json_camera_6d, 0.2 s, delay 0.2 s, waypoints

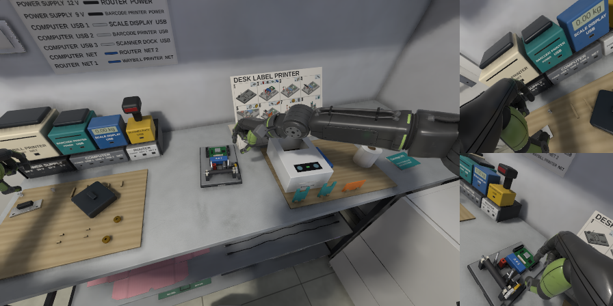R 31 -26 623, -33 63 70, -54 -74 40, 18, tips 15 24 124, 15 70 125, 6 44 74, -10 40 66, -21 39 60. L -587 73 537, 4 67 74, 33 69 -65, 40, tips 15 -9 116, 15 -85 116, 6 -43 74, -10 -40 66, -21 -39 59. Base. Head 0 44. Camera 1382, 0 -72 -69
{"right": {"position": [0.031, -0.026, 0.623], "rotation": [-0.770, 0.247, -0.588, -0.543, -0.737, 0.402], "gripper": 0.018, "thumb": [0.015, 0.024, 0.124], "index": [0.015, 0.070, 0.125], "middle": [0.006, 0.044, 0.074], "ring": [-0.010, 0.040, 0.066], "little": [-0.021, 0.039, 0.060]}, "left": {"position": [-0.587, 0.073, 0.537], "rotation": [0.944, -0.268, 0.193, 0.327, 0.688, -0.648], "gripper": 0.040, "thumb": [0.015, -0.009, 0.116], "index": [0.015, -0.085, 0.116], "middle": [0.006, -0.043, 0.074], "ring": [-0.010, -0.040, 0.066], "little": [-0.021, -0.039, 0.059]}, "base": [0.000, 0.000, 0.000], "head": [0.001, 0.760]}

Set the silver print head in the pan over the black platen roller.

{"right": {"position": [0.031, -0.026, 0.623], "rotation": [-0.775, 0.242, -0.584, -0.536, -0.741, 0.405], "gripper": 0.017, "thumb": [0.015, 0.024, 0.124], "index": [0.015, 0.070, 0.125], "middle": [0.006, 0.043, 0.073], "ring": [-0.010, 0.040, 0.065], "little": [-0.021, 0.039, 0.060]}, "left": {"position": [-0.659, 0.135, 0.578], "rotation": [0.903, -0.300, 0.308, 0.430, 0.624, -0.652], "gripper": 0.040, "thumb": [0.014, -0.010, 0.115], "index": [0.015, -0.085, 0.116], "middle": [0.006, -0.043, 0.074], "ring": [-0.010, -0.040, 0.065], "little": [-0.021, -0.039, 0.059]}, "base": [0.000, 0.000, 0.001], "head": [0.003, 0.759]}
